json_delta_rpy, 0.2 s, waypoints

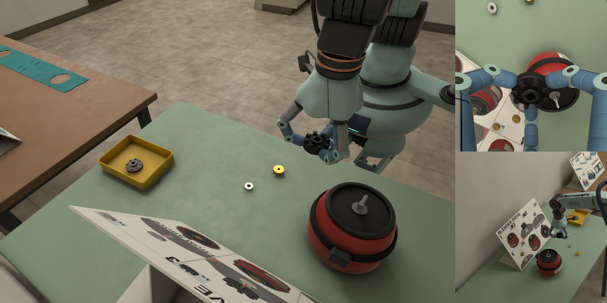R 494 197 197, 0 -1 -100, -64 77 0, 37, tips 0 -26 132, 23 14 132, -23 13 132. Camera 804 402 537, -37 -60 -71, -83 56 -4

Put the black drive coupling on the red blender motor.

{"arm": {"position": {"x": -6.8, "y": 34.2, "z": -1.0}, "rotation": {"roll": 0.4, "pitch": -0.3, "yaw": 4.5}, "grip": 0.15, "thumb": {"thumb_x": 0.0, "thumb_y": 6.7, "thumb_z": -3.7}, "index": {"index_x": -7.9, "index_y": -5.8, "index_z": -4.3}, "middle": {"middle_x": 8.2, "middle_y": -5.1, "middle_z": -3.6}}}
